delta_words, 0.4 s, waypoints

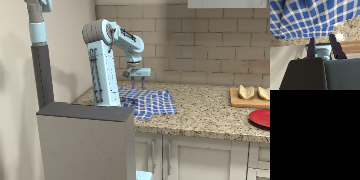R -18 495 1540, 0 100 0, 99 0 -17, 35. Base. Camera 1541, -1 32 95, 100 3 0

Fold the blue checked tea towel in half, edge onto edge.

R right 117 down 22 near 11 cw 25 B500500500
